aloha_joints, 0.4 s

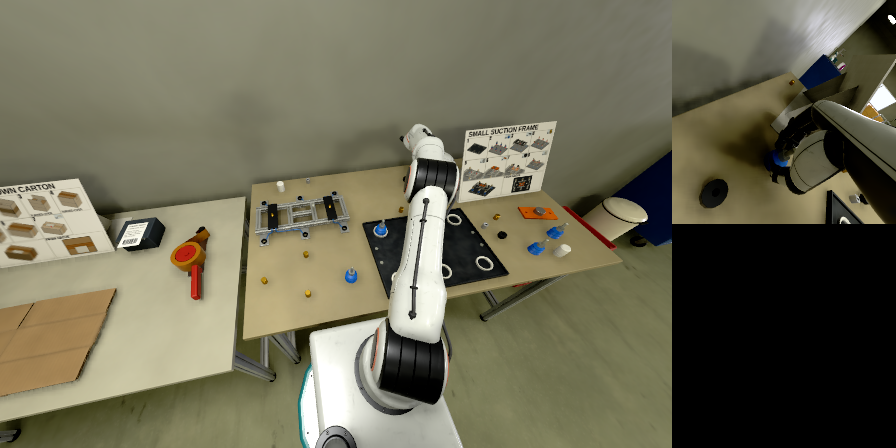R joints 25 60 52 -64 63 59, 747 -458 37, -7 -12 -99, 20 -97 10, 30, tips 22 39 176, 33 90 178, 9 90 178, -14 57 90, -30 56 82. Torso joints 514. Base. Camera 18 140 726, 62 -12 -78, -19 -98 0
[0.431, 1.040, 0.909, -1.120, 1.099, 1.031, 0.22, 0.022, 0.039, 0.176, 0.033, 0.090, 0.178, 0.009, 0.090, 0.178, -0.014, 0.057, 0.090, -0.030, 0.056, 0.082, 0.514, 0.000, 0.000, 0.000]

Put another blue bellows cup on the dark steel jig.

[0.431, 1.034, 0.913, -1.120, 1.100, 1.029, 0.11, 0.024, 0.061, 0.170, 0.032, 0.078, 0.175, 0.008, 0.078, 0.174, -0.014, 0.058, 0.084, -0.029, 0.057, 0.077, 0.514, 0.000, 0.000, 0.000]
